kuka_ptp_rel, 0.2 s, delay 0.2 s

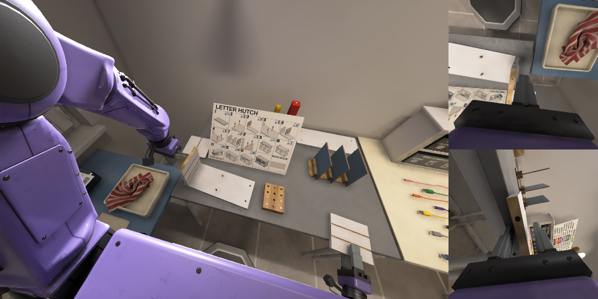R joints 117 129 -4 105 -132 71 49, 289 -439 8, 99 -14 0, 0 0 100, 42. L joints 163 -8 -12 130 30 -41 -20, 387 295 209, 1 0 -100, 11 99 1, 0. Torso joints 789. Base. Head 14 52. Camera 123 18 698, 60 15 -79, 24 -97 0

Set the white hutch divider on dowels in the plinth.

R: GRIP(0.0)
